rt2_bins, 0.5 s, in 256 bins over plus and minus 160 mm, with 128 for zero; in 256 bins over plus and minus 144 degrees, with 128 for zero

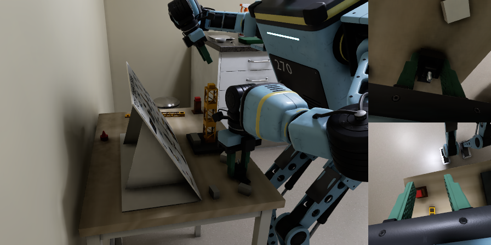R 313 -257 244, -50 2 -87, 4 100 0, 46. L 357 168 20, -1 1 -100, -98 -21 1, 33. Base. Camera 668 781 456, -23 -89 -40, -97 25 1

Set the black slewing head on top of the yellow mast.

0 128 128 128 128 128 128 149 128 116 204 128 128 145 255 128 128 128
